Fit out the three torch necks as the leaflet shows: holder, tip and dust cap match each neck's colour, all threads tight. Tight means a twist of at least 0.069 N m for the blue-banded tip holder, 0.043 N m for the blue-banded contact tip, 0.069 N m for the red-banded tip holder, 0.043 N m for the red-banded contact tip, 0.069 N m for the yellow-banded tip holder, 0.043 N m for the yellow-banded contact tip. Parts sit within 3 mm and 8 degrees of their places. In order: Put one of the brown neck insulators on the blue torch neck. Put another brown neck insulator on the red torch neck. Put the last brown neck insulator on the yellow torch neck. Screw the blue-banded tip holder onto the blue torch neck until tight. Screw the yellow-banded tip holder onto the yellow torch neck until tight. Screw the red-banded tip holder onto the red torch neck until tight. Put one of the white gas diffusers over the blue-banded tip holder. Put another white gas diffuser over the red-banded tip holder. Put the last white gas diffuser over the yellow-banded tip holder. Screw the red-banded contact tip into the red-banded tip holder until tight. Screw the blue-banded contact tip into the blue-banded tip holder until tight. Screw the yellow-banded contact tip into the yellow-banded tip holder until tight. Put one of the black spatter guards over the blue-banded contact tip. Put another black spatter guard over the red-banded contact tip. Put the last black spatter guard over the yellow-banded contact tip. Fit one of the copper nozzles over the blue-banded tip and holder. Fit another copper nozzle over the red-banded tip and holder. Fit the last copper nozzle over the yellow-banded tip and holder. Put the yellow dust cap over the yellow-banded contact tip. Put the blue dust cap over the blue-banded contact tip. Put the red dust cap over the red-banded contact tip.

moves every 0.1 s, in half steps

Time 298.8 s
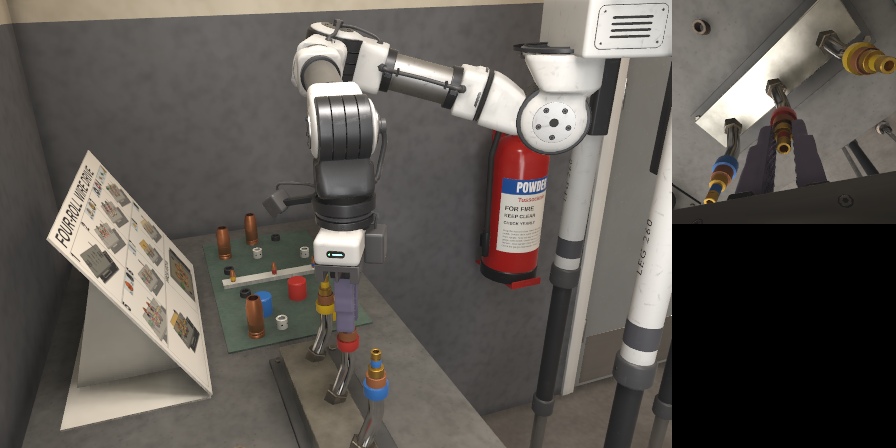C522 R499588387500600500519499598016e496519477

R500502500500610500500
R500502500501610502500
R500502500501604502510
R500502500500566500507
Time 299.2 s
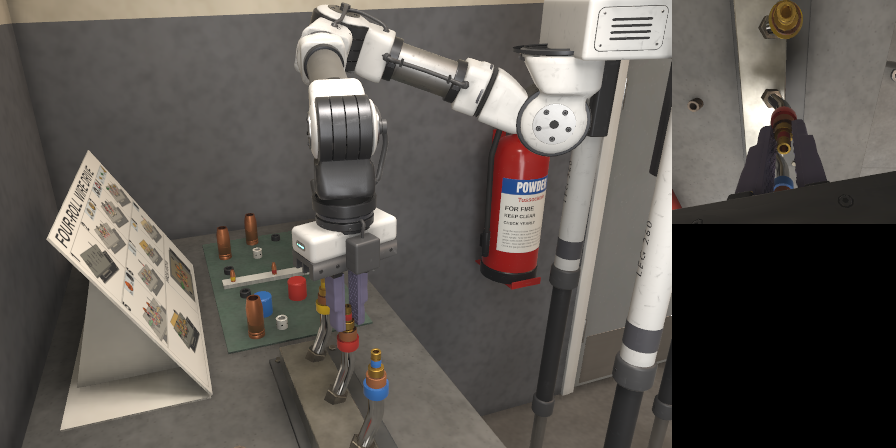C522 R498588387500600501585500553016e498513476

hold
hold
R500500500
hold
